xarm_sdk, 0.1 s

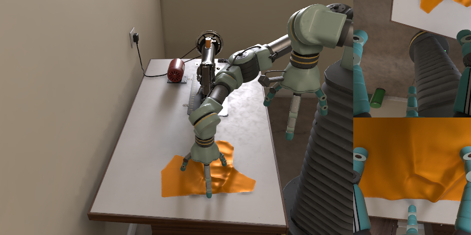R 643 -241 19, 0 0 -100, -44 90 0, 142, tips 0 -81 147, 74 43 145, -74 43 145. L 524 -33 325, 0 0 -100, 0 -100 0, 142, tips 0 82 147, 71 -41 147, -71 -41 147. Camera 1141 318 829, -46 -65 -60, -79 62 -6
right.set_servo_cartesian([642.6, -241.0, 19.4, -179.8, -0.1, -153.7])
right.set_gripper_position(850)
right.move_thumb(0.0, -81.3, 147.0)
right.move_index(73.6, 42.8, 145.1)
right.move_middle(-74.3, 43.2, 145.1)
left.set_servo_cartesian([524.2, -33.3, 324.6, -179.9, 0.1, 0.1])
left.set_gripper_position(850)
left.move_thumb(0.0, 82.0, 146.6)
left.move_index(71.1, -41.0, 146.5)
left.move_middle(-71.1, -41.1, 146.5)

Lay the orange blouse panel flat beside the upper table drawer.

right.set_servo_cartesian([639.8, -242.4, 57.8, -179.8, -0.1, -153.7])
right.move_thumb(0.0, -82.4, 146.9)
right.move_index(71.2, 41.5, 146.5)
right.move_middle(-71.7, 41.1, 146.3)
left.set_servo_cartesian([524.3, -33.1, 324.6, -179.9, 0.2, 0.1])
